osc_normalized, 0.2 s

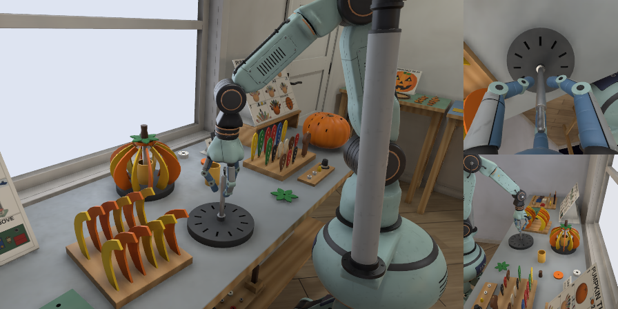R 275 221 123, 0 0 -100, -88 -48 0, 25, tips 0 -21 146, 18 10 146, -18 11 147. Base. Camera -187 856 564, 53 -75 -40, -80 -60 8

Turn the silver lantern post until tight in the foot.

[0.000, 0.000, 0.000, 0.000, 0.000, 0.000, 0.77, 0.000, 0.034, 0.001, -0.018, -0.012, 0.000, 0.024, -0.019, 0.000, 0.000, 0.000, 0.000]
